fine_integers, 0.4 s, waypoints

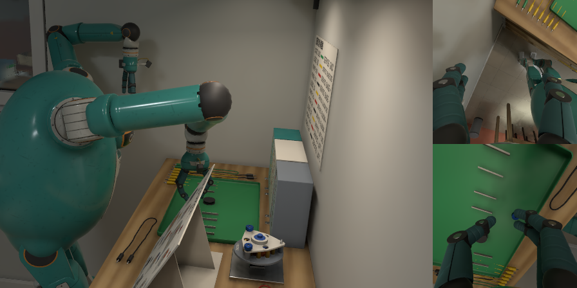R 371 -121 81, 1 -1 -100, -100 5 -1, 30, tips 0 -24 145, 12 23 146, -12 23 146. L 253 376 298, 0 0 -100, 0 -100 0, 126, tips 0 75 145, 12 -74 147, -12 -74 147. Base. Camera -51 -1385 691, 34 89 -31, 94 -34 7
37130,-12106,8120,21579,-22788,235,3006,0,-2407,14497,1152,2321,14647,-1152,2297,14632,25304,37579,29768,-31384,-1,-19,12610,0,7514,14545,1151,-7402,14656,-1152,-7402,14656,0,0,0

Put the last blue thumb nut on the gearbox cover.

34642,-9635,3658,22469,-21973,239,3051,0,-2329,14495,1151,2362,14669,-1152,2360,14635,25291,37557,29799,-31390,1,-31,12610,0,7514,14545,1152,-7402,14657,-1151,-7402,14656,-6,-12,-1
